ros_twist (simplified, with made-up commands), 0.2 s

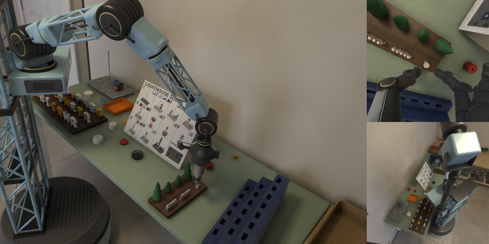R 690 -426 89, 3 5 -100, 50 86 6, 31, tips 0 -29 176, 30 125 157, 0 26 178, -30 125 157. Base. Camera 331 -1312 951, 24 81 -54, 97 -24 8

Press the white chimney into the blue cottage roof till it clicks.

twist: {linear: {x: -0.002, y: -0.002, z: -0.049}, angular: {x: 0.00, y: 0.00, z: 0.00}}
gripper: {position: 0.032}
thumb: {thumb_x: 0.000, thumb_y: 0.000, thumb_z: 0.000}
index: {index_x: 0.000, index_y: 0.000, index_z: 0.000}
middle: {middle_x: 0.000, middle_y: 0.000, middle_z: 0.000}
ring: {ring_x: 0.000, ring_y: 0.000, ring_z: 0.000}
cmd_vel: {linear: {x: 0.000, y: 0.000}, angular: {z: 0.00}}
